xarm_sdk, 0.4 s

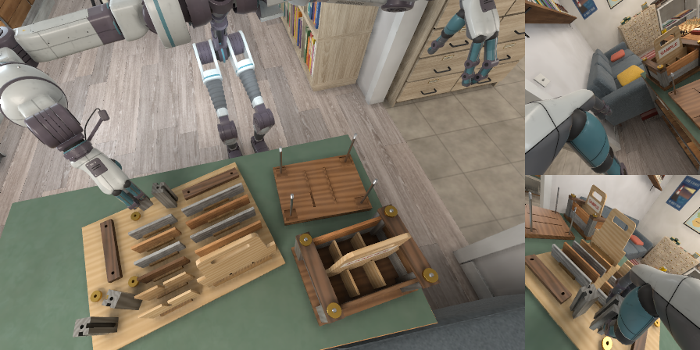R 638 -450 882, -1 0 -100, 94 35 -1, 28, tips 21 33 153, 34 82 155, 9 82 154. L 679 498 1046, 0 1 -100, -100 -1 0, 119, tips 21 14 152, 30 -130 154, 6 -130 154. Camera 1088 -155 1523, -49 11 -86, 34 94 -7
right.set_servo_cartesian([637.6, -449.6, 882.1, -179.6, -0.3, 110.7])
right.set_gripper_position(200)
right.move_thumb(21.1, 33.2, 152.7)
right.move_index(34.2, 81.5, 154.5)
right.move_middle(8.7, 81.7, 153.8)
left.set_servo_cartesian([679.4, 498.5, 1045.9, -180.0, 0.4, -89.7])
left.set_gripper_position(850)
left.move_thumb(21.4, 13.5, 151.9)
left.move_index(29.9, -129.6, 153.6)
left.move_middle(5.8, -130.1, 154.5)

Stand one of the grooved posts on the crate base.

right.set_servo_cartesian([649.1, -453.9, 903.6, -179.6, -0.3, 110.8])
right.set_gripper_position(94)
right.move_thumb(24.5, 65.7, 141.9)
right.move_index(31.8, 64.2, 149.4)
right.move_middle(7.8, 66.2, 147.8)
left.set_servo_cartesian([679.2, 498.8, 1046.0, -180.0, 0.4, -89.7])
